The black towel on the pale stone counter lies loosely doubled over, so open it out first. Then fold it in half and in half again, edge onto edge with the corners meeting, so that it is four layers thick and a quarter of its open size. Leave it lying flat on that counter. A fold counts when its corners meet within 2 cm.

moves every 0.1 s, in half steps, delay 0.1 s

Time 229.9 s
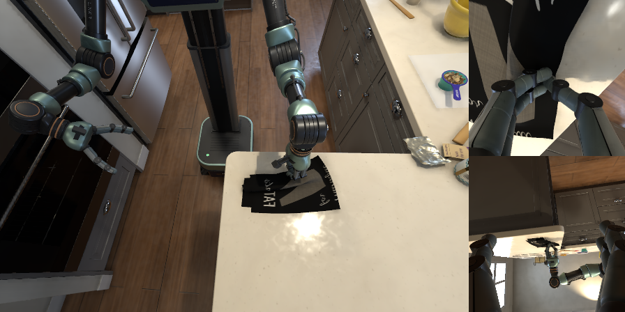C562 R395640334572570494513495599126t500425645i512574647m488574647e365616415 L534664319499600498462502593000t500504646i512498646m488493647e532616400

L502488503t500487493i500507497m500512495
L502482503i500508496m500512495
L500474504500502500500
L500474507499506498500t500489494m500507497
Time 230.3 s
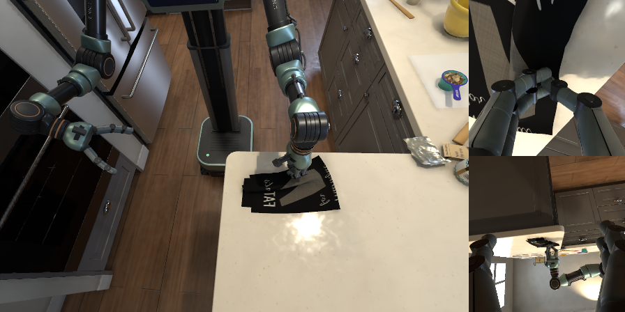C562 R395640334572570494513495599126t500425645i512574647m488574647e365617415 L535661319499600498462501593000t500501645i512498646m488499645e532615400

L499478510499510498500
L500482512498510501500
L499486510498510501500t500502500i500499500m500498501
L499490510499508498500i500499501
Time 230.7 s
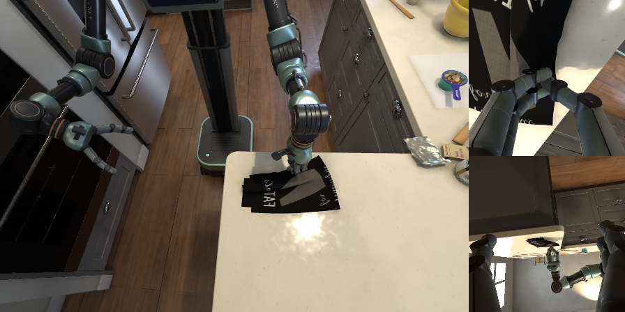C562 R395640334572570494513495599126t500425645i512574647m488574647e365617415 L534657321500600497469503595000t500501645i512498646m488499645e533616401

L498492508499506498500t500501500
Lt500495498i500504499m500503499
hold
Lt500497498i500503499m500502499
Lt500499500i500501500m500499500
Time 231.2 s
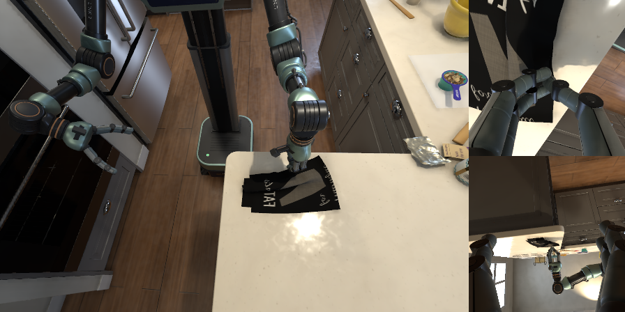C562 R395640334572570494513495599126t500425645i512574647m488574647e365616415 L534656322500600497472503596000t500503645i512497646m488499646e534617402

hold
Lt500497499i500502499m500501500
Lt500499499i500501499m500499500
Lt500500499i500500499
hold
Lt500495497i500504498m500504498
Lt500491496i500507497m500506497
Lt500490495i500508497m500507497
Lt500491496i500507497
Lt500494497i500505498m500504498
Lt500495498m500503499
Li500504499
Lt500495498
Lt500496498i500503499m500502499
Lt500498499i500502499m500501500
hold
hold
Lm500501499
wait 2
Lt500497498i500503498m500502499
Lt500496498
Lt500495498i500504498m500503499
Lt500494497i500505498m500504498
hold
Lt500495498i500504499m500503499
Li500505498
Li500504498m500503499
Lt500498499i500502499m500501499
Lt500499499
Lt500498499
Lt500496498i500504499m500503499
Lt500494497i500505498m500504499
Lt500495497
Lt500497498i500503498m500502499
Lt500497499i500503499m500501499
Lt500496498i500504499m500502499
Lt500494497i500505498m500503498
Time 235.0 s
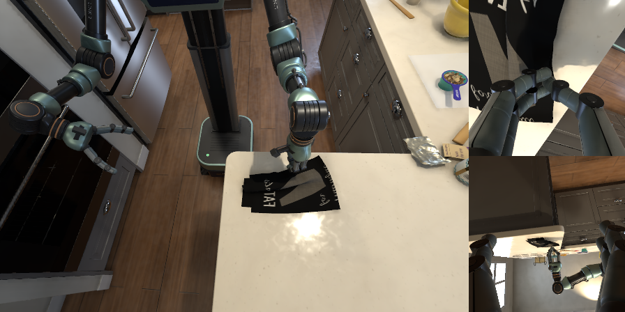C562 R395640334572570494513495599126t500425645i512574647m488574647e365617415 L534656322500600497472503596000t500502644i512497646m488499645e534617402

Lt500496498i500503498m500502499
hold
Lt500495498i500504498m500503499
Lt500494497i500505498m500504498
hold
Lt500495498m500503499
Lm500503499
hold
Lt500497498i500503499m500502499
Lt500498499m500501499
hold
Lt500496498i500504498m500503499
Lt500495498
hold
Lt500496498m500502499
Lt500498499i500503499m500501499
Li500502499
Lt500497498i500503499m500502499
Lt500496498i500504498
Lm500503499
Lt500495498i500505498m500504499
hold
Lt500496498i500504499m500503499
Lt500498499i500502499m500501499
Lt500499499m500500499
hold
Lt500496498i500504498m500502499
Lt500493496i500506497m500505498
Lt500492496
Lt500493497
Lt500493497
Lt500494497
Lt500495498i500504498m500503499
Lt500496498
hold
Lm500503499
hold
Li500504499
Lt500496498
Lm500502499
Lt500498499i500503499m500501499
hold
hold
Lt500496498i500503498m500502499
Li500504498
Lm500503499
Lt500495498
hold
Lt500496498
Lt500497499i500503499m500502499
hold
hold
Lt500498499i500502499m500501500
Lt500499499
Lm500501500
hold
Lt500497499i500503499m500502499
hold
hold
Lt500498499i500502499m500500499
Lt500499500i500501500m500499500
Lt500499499i500502499m500501500
Lt500498499i500503499
Lt500499499i500502499m500501500
Lt500498499i500502499m500501499
hold
Lt500497499i500503499m500501499
Lt500496498i500503498m500502499
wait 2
Lt500496498i500504498m500503499
Lt500495497i500505498m500504498
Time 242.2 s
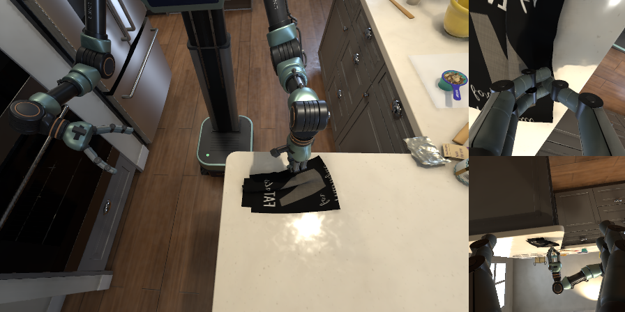C562 R395640334572570494513495599126t500425645i512574647m488574647e365617415 L534656322500600497472503596000t500502644i512497646m488499645e534617402

hold
Lt500495498
Lt500494497i500506497m500505498
hold
Lt500495498i500505498m500503499
hold
hold
Lt500497499i500504499m500502499
Lt500498499i500503499
Li500502499m500501500
Lt500499499m500501500
hold
Lt500498499
Lt500496499i500503499m500502499
Lt500496498
Lt500497499
Lt500500499i500501500m500500499
Lt500499499i500502499
Lt500498499m500501499
Lt500494497i500506497m500504498
Lt500493497i500506497m500505498
Lt500494497
hold
Lt500495498i500505498m500503499
hold
hold
Lt500497498i500504498m500502499
Lt500498499i500503499
hold
Lt500496498i500504498m500503499
hold
Lm500502499
hold
Lm500503499
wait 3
Lm500502499
Lt500497499
hold
hold
Lt500497499i500503499m500501499
Lt500498499i500502499
hold
Li500503499
Lt500497498i500504498m500502499
Lt500496498m500503499
hold
Lt500495498i500505498m500504499
Lm500503499
Lt500496499i500504499m500502499
Lt500498499i500502499m500501499
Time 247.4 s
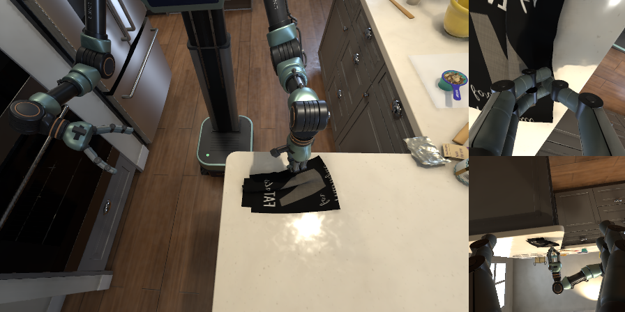C562 R395640334572570494513495599126t500425645i512574647m488574647e365617415 L534656322500600497472503596000t500503644i512497646m488498646e534617402

Lt500500499m500500499
Lt500501500i500501499m500499500
Lt500497498i500504498m500502499
Lt500492497i500507497m500506498
hold
Lt500494497i500505497m500504498
Lt500499499i500502499m500501499
Lm500500499
Lt500496498i500505498m500503499
Lt500493497i500506497m500505498
Li500507497
Lt500495498i500505498m500504499
Lt500497498i500504498m500503499
Lt500497499i500503499m500502499
Lt500498499m500501499
Lt500497499m500502499
Lm500502499
hold
Lt500498499
hold
hold
hold
Lm500502499
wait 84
L500510496
L499520489
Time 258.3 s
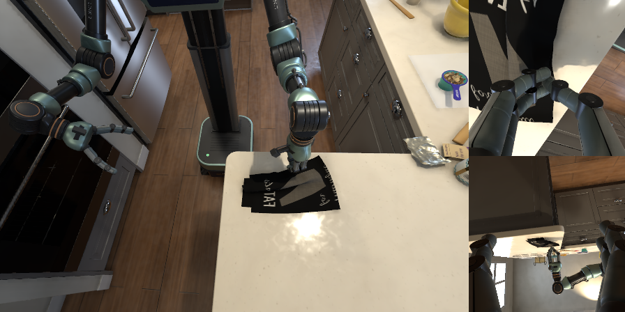C562 R395640334572570494513495599126t500425645i512574647m488574647e365617415 L534656322500600497472503596000t500502644i512497646m488498646e534617402

L497524486
L497520486
L498512492
hold
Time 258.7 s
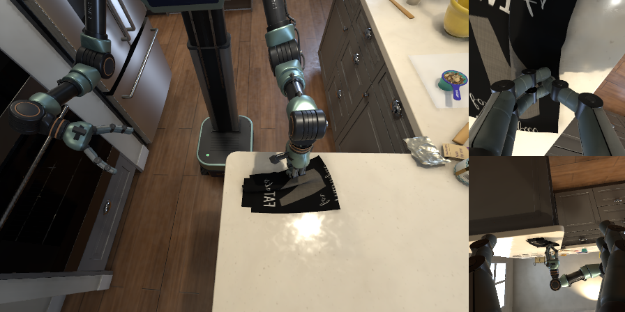C562 R395640334572570494513495599126t500425645i512574647m488574647e365617415 L534661319500600497472503596000t500502644i512497646m488498646e531616400

L501498502t500488494i500509495m500508496
hold
Li500509496
Lt500490495
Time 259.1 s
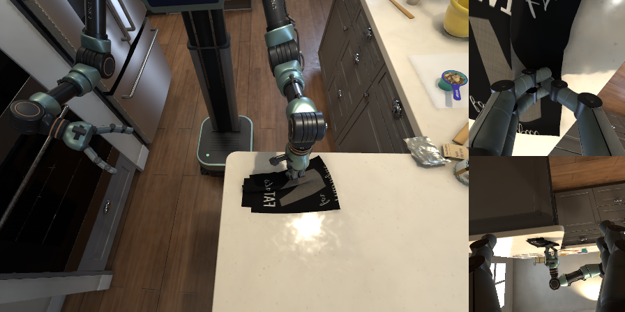C562 R395640334572570494513495599126t500425645i512574647m488574647e365617415 L534662318500600497472503596000t500500644i512497646m488499645e531616399

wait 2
L501500502t500502501i500501500m500499501
L501504502
L499504503t500490494i500509495m500508496
L499504503t500488494
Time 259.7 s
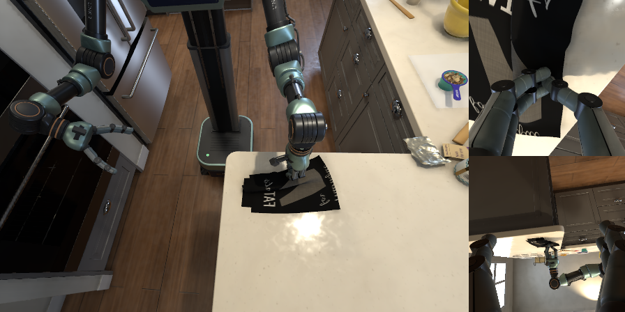C562 R395640334572570494513495599126t500425645i512574647m488574647e365617415 L534662318500600497472503596000t500502645i512496647m488497646e531616399

L499504503
L499504503
L500504504i500509496
L500506504
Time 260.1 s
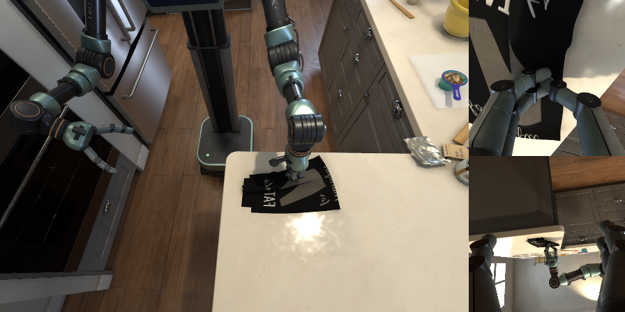C562 R395640334572570494513495599126t500425645i512574647m488574647e365617415 L533664318500600497472503596000t500500644i512497646m488499645e531616400

L501506502
L499506503
L499498503
hold
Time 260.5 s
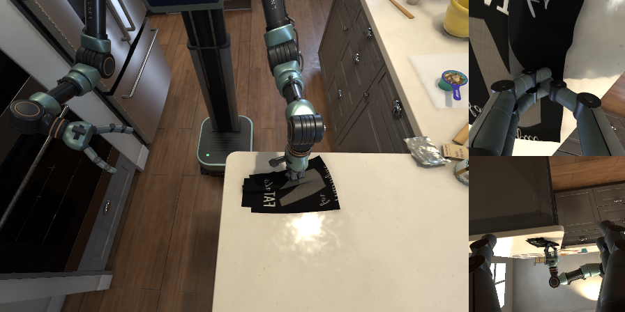C562 R395640334572569494513495599126t500425645i512574647m488574647e365616415 L533664318500600496472504596000t500500644i512497646m488499645e531616400

hold
hold
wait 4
L500500504
L501502506500504500500
